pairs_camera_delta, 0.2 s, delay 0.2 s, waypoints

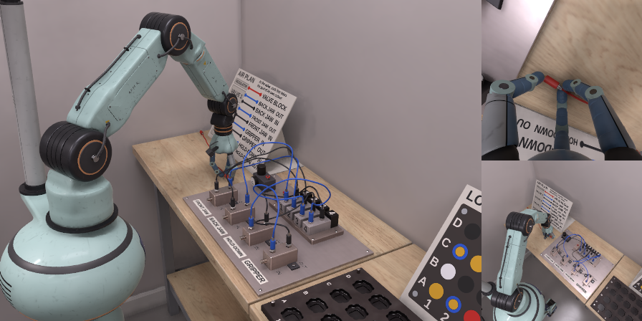R -55 42 1613, 1 89 45, -54 -37 75, 24, tips 0 -40 147, 8 5 147, -9 5 147. Camera 755, -2 -90 -44

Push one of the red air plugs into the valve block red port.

position x=+0 y=+1 z=+1 rotation rx=+0.2 ry=-0.1 rz=+0.1 grip=-2 thumb thumb_x=+0 thumb_y=-5 thumb_z=-1 index index_x=-4 index_y=-4 index_z=-2 middle middle_x=+2 middle_y=-1 middle_z=-1
